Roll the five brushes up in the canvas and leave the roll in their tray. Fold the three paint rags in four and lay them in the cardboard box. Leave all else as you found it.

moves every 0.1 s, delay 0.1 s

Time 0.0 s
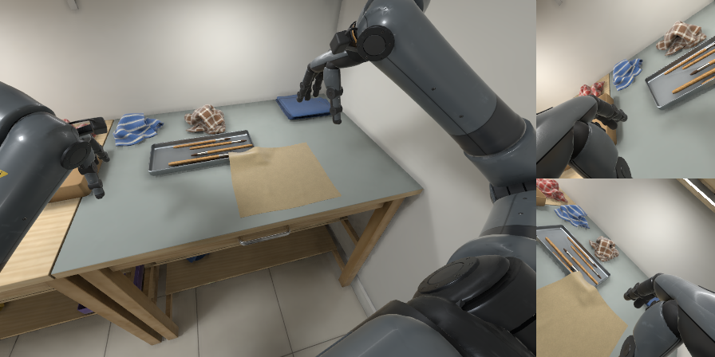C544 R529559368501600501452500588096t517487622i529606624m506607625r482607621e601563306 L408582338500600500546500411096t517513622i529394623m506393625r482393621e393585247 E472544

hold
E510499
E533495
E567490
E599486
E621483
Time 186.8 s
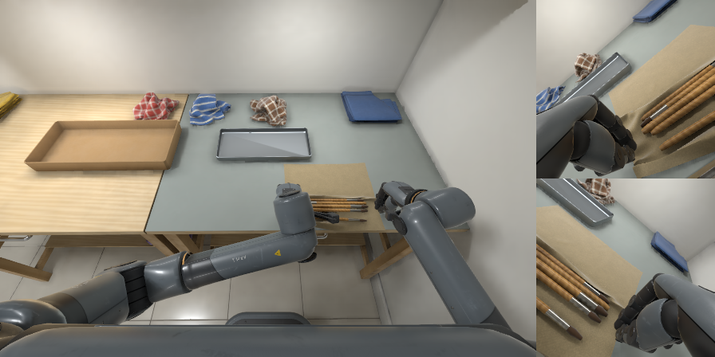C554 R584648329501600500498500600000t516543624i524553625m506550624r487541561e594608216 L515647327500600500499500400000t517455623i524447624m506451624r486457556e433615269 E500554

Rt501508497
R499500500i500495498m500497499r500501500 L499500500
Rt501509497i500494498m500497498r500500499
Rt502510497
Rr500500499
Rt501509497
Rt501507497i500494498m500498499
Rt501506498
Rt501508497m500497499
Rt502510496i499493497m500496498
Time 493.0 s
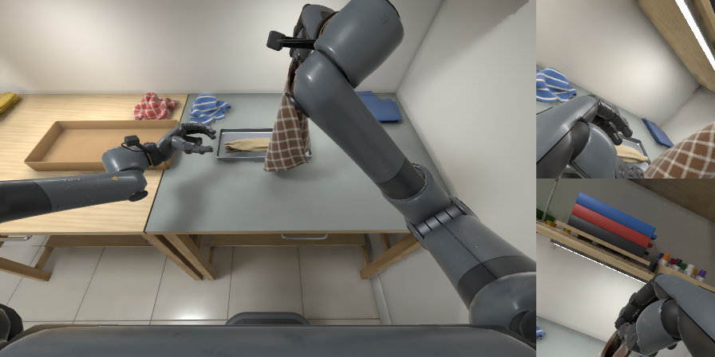C554 R515557366479584550512451587000t516547621i524553623m506555624r486543557e577594292 L457615364598521500500501400041t517482624i526425624m506425624r487460567e380558273 E500554

hold
hold
hold
hold
hold
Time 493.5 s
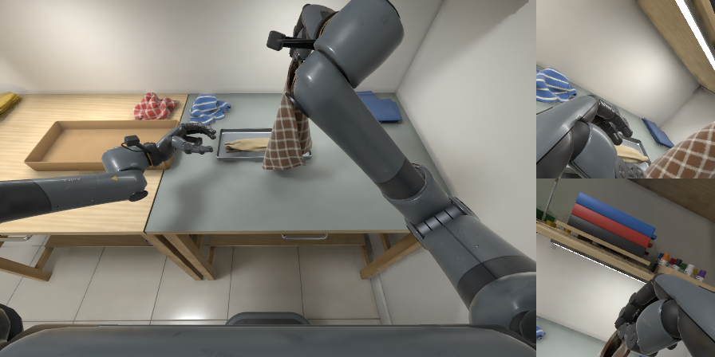C554 R515557366479584550512451587000t516547621i524553623m506555624r486543557e577594292 L457615364598521500500501400041t517482624i526425624m506425624r487460567e380558273 E500554

hold
hold
hold
hold
hold
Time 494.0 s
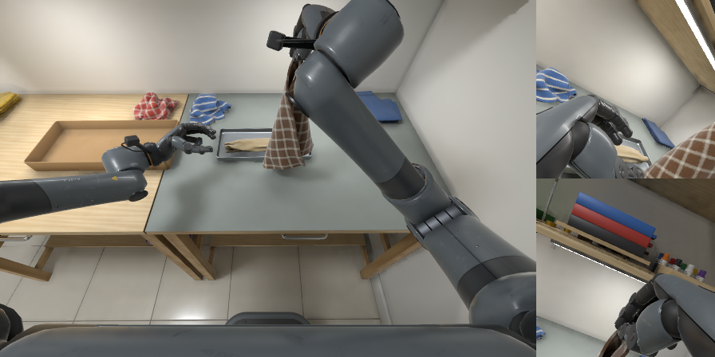C554 R515557366479584550512451587000t516547621i524553623m506555624r486543557e577594292 L457615364598521500500501400041t517482624i526425624m506425624r487460567e380558273 E500554

hold
hold
hold
hold
hold
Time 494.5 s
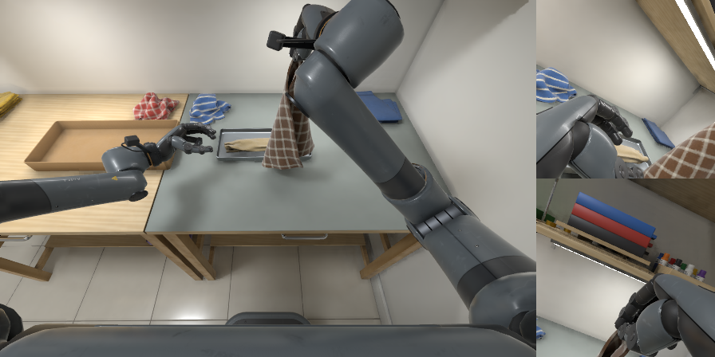C554 R515557366479584550512451587000t516547621i524553623m506555624r486543557e577594292 L457615364598521500500501400041t517482624i526425624m506425624r487460567e380558273 E500554

hold
hold
hold
Re517488503
Re533473505
Re538465505
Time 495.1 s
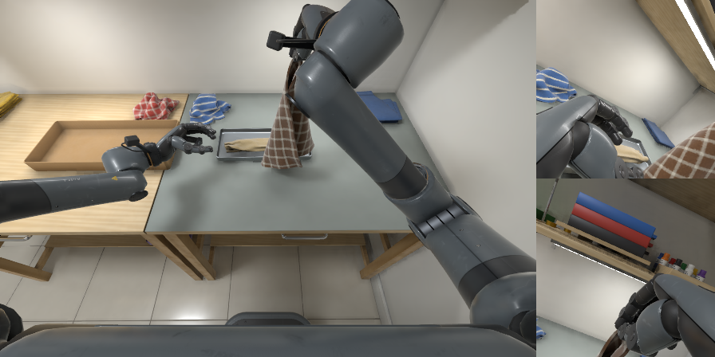C554 R515557366479584550512451586000t516547621i524553623m506555624r486543557e580592293 L457615364598521500500501400041t517482624i526425624m506425624r487460567e380558273 E500554

R500499499500499500500e535463503
Re533461501
Re529458500
Re526458498
Re521458497
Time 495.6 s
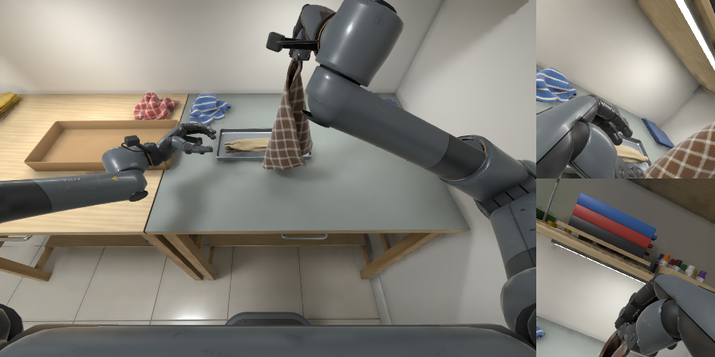C554 R515557366479584550511451586000t516547621i524553623m506555624r486543557e597572294 L457615364598521500500501400041t517482624i526425624m506425624r487460567e380558273 E500554

Re519456495
Re514457495
Re512457493
R500500500e507460493
Re504462493
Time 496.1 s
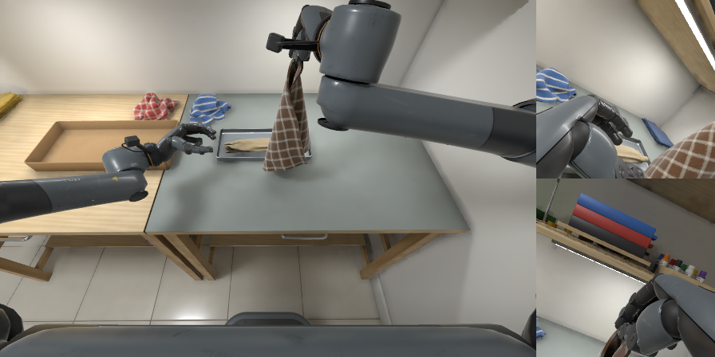C554 R515557366479584550511451586000t516547621i524553623m506555624r486543557e606549292 L457615363598521500500501400041t517482624i526425624m506425624r487460567e380558273 E500554

Re503462492
Re501465492
Re499467492
Re498469492
Re496470492
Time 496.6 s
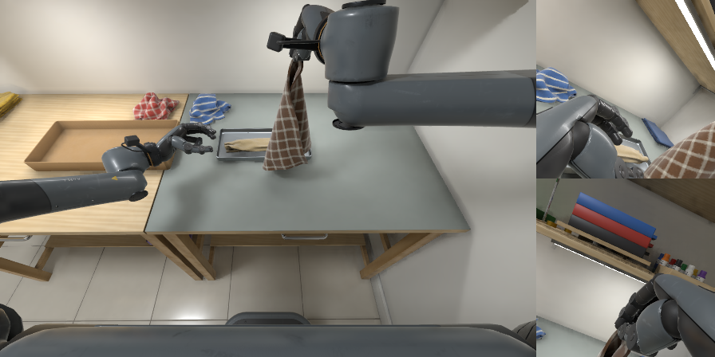C554 R515557366479584550511451586000t516547621i524553623m506555624r486543557e607529288 L457615364598521500500501400041t517482624i526425624m506425624r487460567e380558273 E500554

Re495471492
Re494472492
Re492472492
Re491473492
R500499500499501500500e490476493 L500500499500499500500
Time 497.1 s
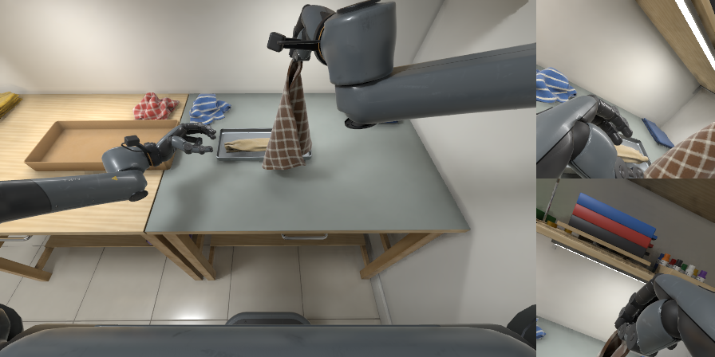C554 R515557366479584550511451586000t516547621i524553623m506555624r486543557e604514284 L457615364598521500500501400041t517482624i526425624m506425624r487460567e380558273 E500554

R500498500499503499500e491483497 L500501497500497500500
R499496500499504498500e492490501 L500501494500495500500
R499495500498504498500e492493503 L500501493500494500500
R499495500498504499500e493493502 L501502493500495500500
R498495500499504499500 L501502493500495500500
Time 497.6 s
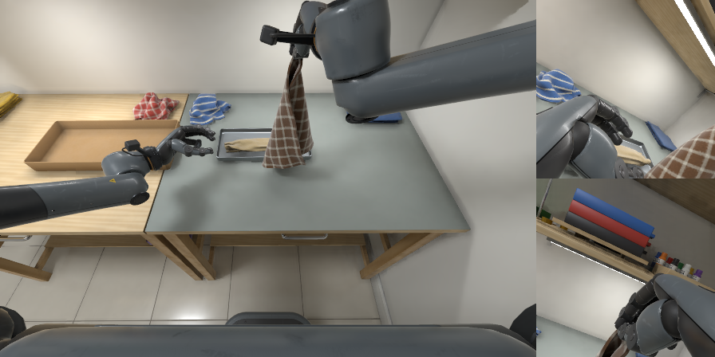C554 R515556366483585549514453587000t516547621i524553623m506555624r486543557e600506283 L457616362598521506506501400041t517482624i526425624m506425624r487460567e379559269 E500554

R498496501498505498500 L501501493500494500500
R498497501497509499500 L502501492500492500500e496502489
R497499500497511500500 L505501490500491500500
R497500500497512501500 L506502490500490500500
R498499500496513501500 L506502490500490500500
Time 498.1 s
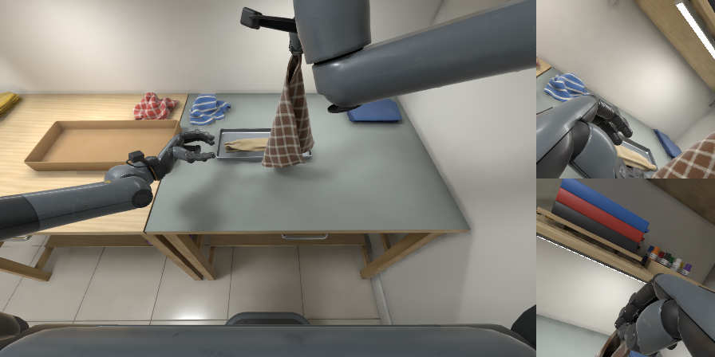C554 R514555366490587547525456586000t516547621i524553623m506555624r486543557e594502285 L458616358596521519519501402041t517482624i526425624m506425624r487460567e377560263 E500554

R498499501496513501500 L506502491500490500500
R497499501496512500500 L506502491500490500500
R498500500496513500500 L506502491500490500500
R498499500496513501500e480493506 L506502490500490500500
R498499501496512501500 L506503490499490500500
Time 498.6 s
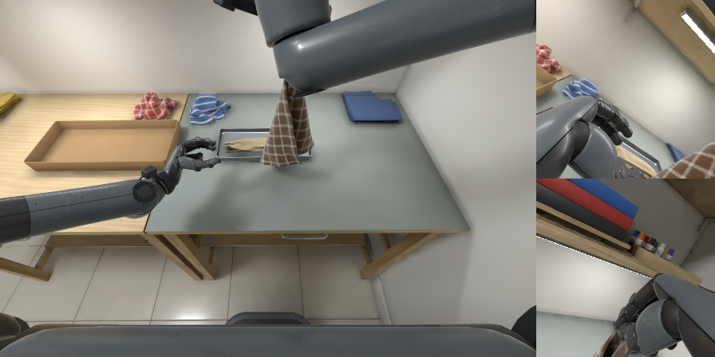C554 R514555366499591542546463581000t516547621i524553623m506556624r486543557e584499290 L461617353591520537537501407041t517482624i526425624m506425624r487460567e376559263 E500554

R498499501496512501500 L506502490500490500500
R498500500496513501500 L506502491500490500500
R498500501496513500500 L506503491500490500500
R497500501496512500500 L506503491500490500500
R497499500496512501500 L506502491500490500500
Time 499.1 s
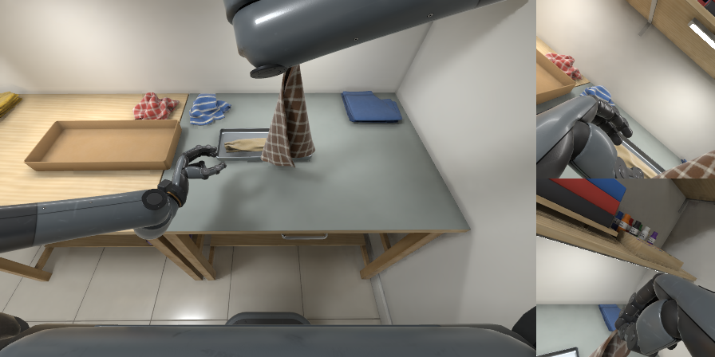C554 R513554366506594535564469570000t516547621i524553623m506556624r486543557e574497294 L464619349582520553554501416041t517482624i526425624m506425624r487460567e377562264 E500554

R498499500497512501500 L506501491500490500500
R499499501497512501500e481499504 L507501491500490500500
R499500501496513501500 L507502491500490500500
R498499501496513500500 L506502491500490500500
R497500502496512500500e478498502 L505503491500490500500
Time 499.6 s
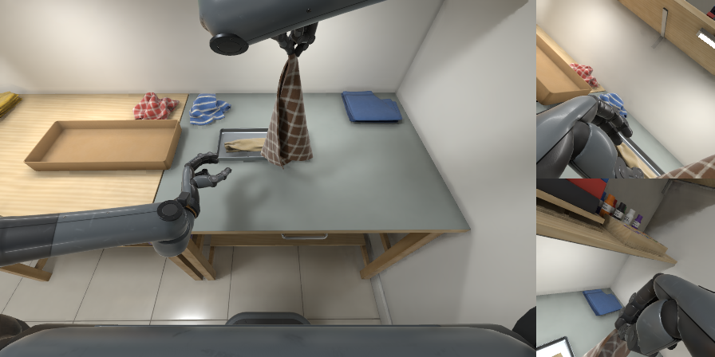C554 R512554365511596526579475556000t515547621i524553623m506556624r486543557e564498297 L467620344571521568569501428041t517482624i526425624m506425624r487460567e380569266 E500554

R497500502496512501500e476493498 L506502491500490500500
R498499501496512501500e476493496 L507501491500490500500
R499499500496512501500e476495496 L507501491500490500500
R499499501496513501500e476497497 L507502491500490500500
R499499502496513501500e475499498 L507502491500490500500
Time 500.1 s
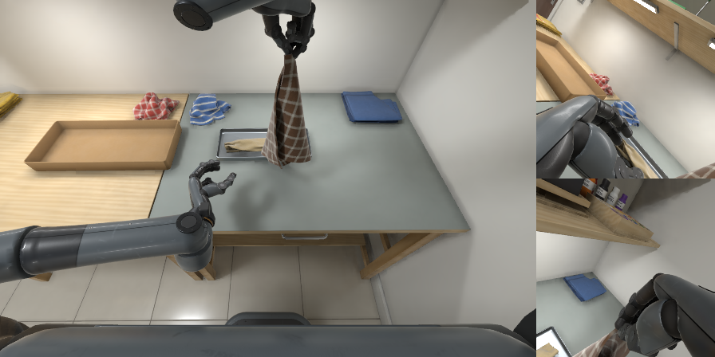C554 R510554365515598515590480538000t515547621i524553623m506556625r486543557e552496296 L470621340557521580581501442041t517482624i526425624m506425624r487460567e385580268 E500554

R499499501496512500500e476501497 L507503491500490500500
R499500500497512500500e476503498 L506503492501490500500
R498500501497512501500e476505499 L506502492501489499500
R498500501497511501500e478506500 L507502492500490500500e517523497
R500503501498508501500m500482490e485505500 L508501494500493500500e515520494
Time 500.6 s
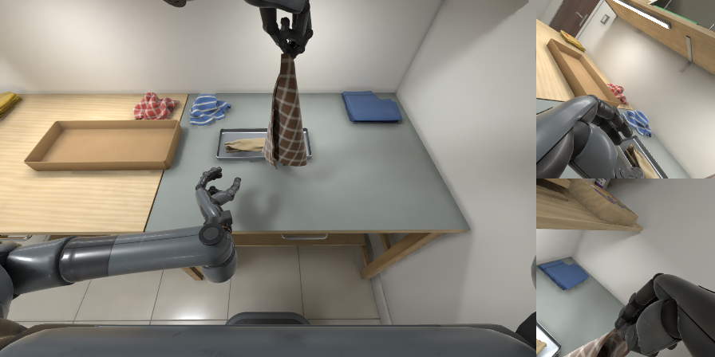C554 R509554365516599505597483517000t515547621i524553623m506556625r486543557e539497295 L473622335540520589591501458041t517482624i526425624m506425624r487460567e393591269 E500554

R501506501499504500500 L508501496500495500500e512517493
R501506500499503500500 L508501496500496500500e512515493
R501506500499503501500 L508502496500496500500e512515493
R500506500500503501500 L508502497500497500500e512514493
R500506500500503500500 L508502496500497500500e512514492
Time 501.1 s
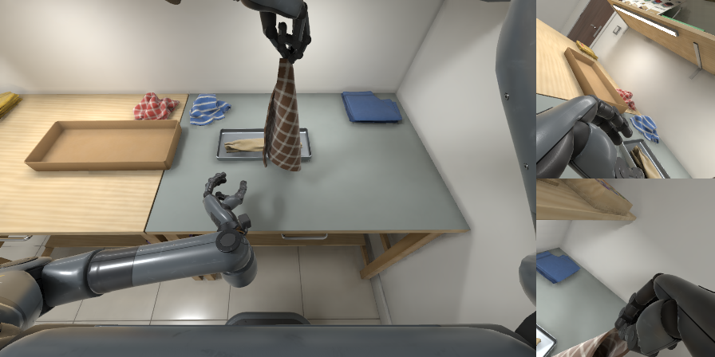C554 R509557366515599501599485508000t515547621i524553623m506556625r486543557e535499296 L477623333531521593595501468041t517482624i526425624m506425624r487460567e400601266 E500554

R500506500500503500500 L508501496500496500500e513514492
R500506500 L508501496500496500500e514513492
R500506500499502501500 L508501496501496500500e514512492
R500505499499503501500 L507502496501497500500e512511492
hold
